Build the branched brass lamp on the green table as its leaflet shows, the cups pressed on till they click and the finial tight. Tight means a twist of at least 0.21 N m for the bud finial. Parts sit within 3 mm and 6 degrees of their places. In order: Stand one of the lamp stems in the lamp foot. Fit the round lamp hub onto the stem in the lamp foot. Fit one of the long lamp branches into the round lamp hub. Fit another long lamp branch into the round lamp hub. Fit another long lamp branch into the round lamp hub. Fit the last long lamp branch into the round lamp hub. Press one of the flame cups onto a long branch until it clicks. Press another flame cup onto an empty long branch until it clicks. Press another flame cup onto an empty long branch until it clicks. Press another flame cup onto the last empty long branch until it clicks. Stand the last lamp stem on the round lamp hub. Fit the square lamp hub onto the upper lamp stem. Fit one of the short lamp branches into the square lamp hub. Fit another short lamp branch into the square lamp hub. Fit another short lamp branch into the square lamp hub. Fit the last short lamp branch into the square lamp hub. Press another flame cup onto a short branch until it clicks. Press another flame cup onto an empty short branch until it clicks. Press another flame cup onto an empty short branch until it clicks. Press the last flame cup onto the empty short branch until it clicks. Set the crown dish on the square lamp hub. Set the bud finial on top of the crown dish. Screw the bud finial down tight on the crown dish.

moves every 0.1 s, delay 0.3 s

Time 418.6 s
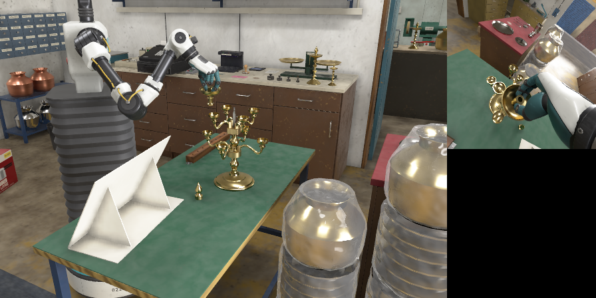C521 R488583628506599514594499467015t515531624i524562625m507561626r490543556l478542550e410595613

R535490487499497498500
R521503491499498498500
R509508495
hold
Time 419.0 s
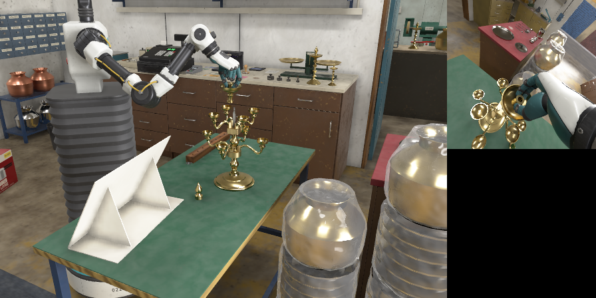C521 R511576618506599515597498474015t517531624i524562625m506560626r490543556l478542550e426583621

Rt501526490
hold
hold
R499498501
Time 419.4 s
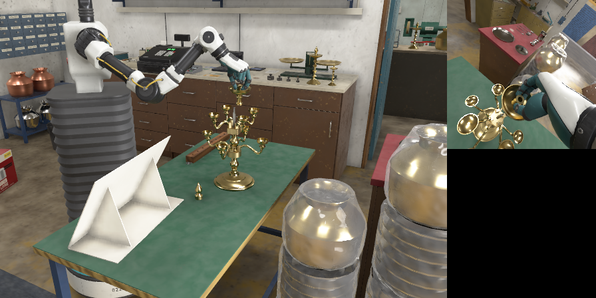C521 R515579616507599514597497475015t517531624i523562625m506560626r490543556l478542550e426583622

hold
R497497500
hold
hold
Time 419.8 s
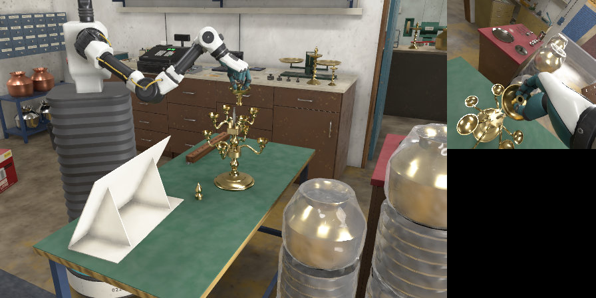C521 R515579616507599514597497475015t516531624i523562625m506560626r490543556l478542550e426583622

hold
R491494508499500500500
R485493513498500499500
R484499513497500499500
